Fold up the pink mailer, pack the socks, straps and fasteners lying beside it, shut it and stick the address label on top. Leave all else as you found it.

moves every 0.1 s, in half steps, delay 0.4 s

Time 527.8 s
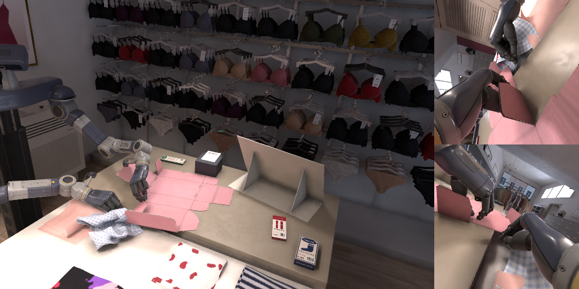C524 R413698511564577497572439465000t516549624i525547625m506547625r490543556l478542551e295669478 L434695531541585466533521592009t515465624i524442625m506441625r490460566l479461559e369679619

hold
Rr500501497l500501498
Rl500501498
Rr499501498
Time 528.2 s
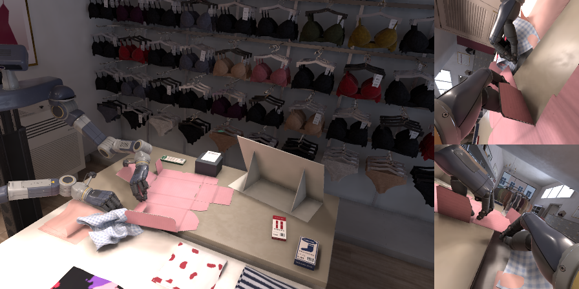C524 R413698511564577497572439465000t515549623i524548625m506547625r490541561l479540555e295669478 L434695531541585466533521592009t515465624i524442625m506441625r490460566l479461559e369679619

Rl500500499
Rt500496501i499500500m500502500
Rt500495501i500502500m500504500r500499503l501499503
Rr500498506l501498505
Rt503528487i494482492m498485492r500499504l501499503
Rt503527487r500500499l500500499
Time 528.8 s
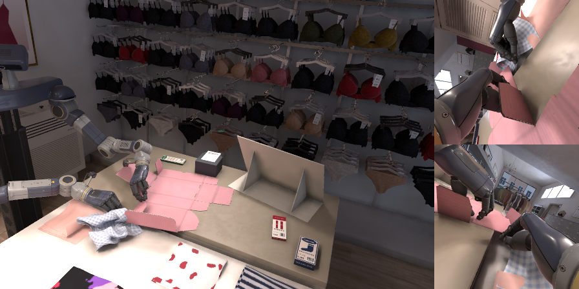C524 R413698511564577497572439465000t515548624i524548625m506546625r490543557l478542552e295669478 L434695531541585466533521592009t515465624i524442625m506441625r490460566l479461559e369679619

hold
Rr500501497l500501498
Rr500501497l500501498
hold
